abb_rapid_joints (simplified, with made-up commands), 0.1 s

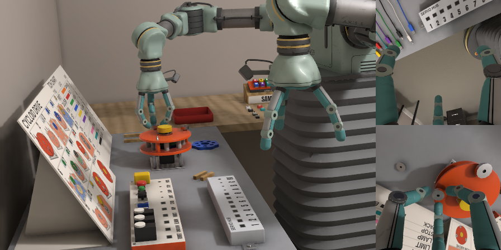R joints 92 26 -98 86 -119 100 119, 551 -126 109, 0 0 -100, 1 100 0, 31, tips 0 -24 146, 21 12 146, -20 12 146. L joints 118 83 -106 104 -128 125 -113, 378 509 209, 0 0 -100, 0 -100 0, 142, tips 0 82 147, 71 -41 147, -71 -41 147. Torso joints 324. Base. Camera 780 1525 494, -19 -95 -23, -98 21 -6
T_ROB_R: MoveAbsJ [92.1,26.2,-97.6,85.9,-118.5,100.3,118.9], v10, fine, tool0;
T_ROB_R: g_MoveTo 31.3;
T_ROB_R: Set_thumb [0.0,-23.7,146.4];
T_ROB_R: Set_index [20.7,12.0,146.5];
T_ROB_R: Set_middle [-20.1,11.7,146.1];
T_ROB_L: MoveAbsJ [117.9,83.1,-106.4,103.8,-127.8,124.6,-112.9], v10, fine, tool0;
T_ROB_L: g_MoveTo 142.1;
T_ROB_L: Set_thumb [0.0,82.0,146.6];
T_ROB_L: Set_index [71.1,-41.0,146.5];
T_ROB_L: Set_middle [-71.1,-41.0,146.5];
Set_torso [324.5];
Set_base [0.0,0.0,0.0];

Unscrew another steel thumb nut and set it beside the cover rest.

T_ROB_R: MoveAbsJ [91.0,26.2,-95.7,85.8,-120.4,102.0,133.9], v80, fine, tool0;
T_ROB_R: g_MoveTo 31.4;
T_ROB_R: Set_thumb [0.0,-23.3,146.5];
T_ROB_R: Set_index [21.0,12.2,146.6];
T_ROB_R: Set_middle [-20.4,11.9,146.2];
Set_base [0.2,0.1,0.0];
